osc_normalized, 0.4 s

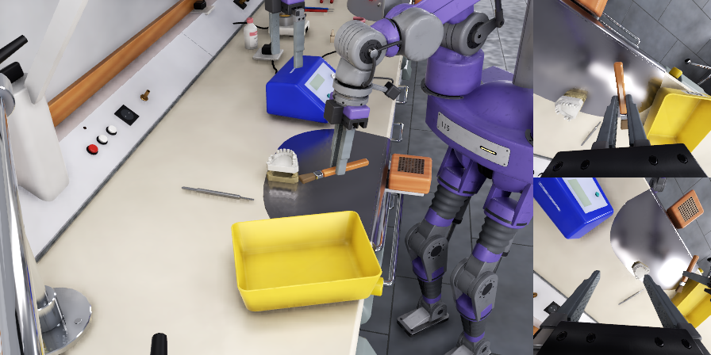R 536 -140 241, 0 0 -100, 0 100 0, 80. L 568 96 102, 13 -2 -99, 14 99 0, 13. Camera 1113 800 682, -40 -72 -56, -86 50 -3

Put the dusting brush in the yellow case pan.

[0.000, 0.000, 0.000, 0.000, 0.000, 0.000, -1.00, 0.458, 0.356, 0.009, -0.003, -0.003, -0.420, 1.00]
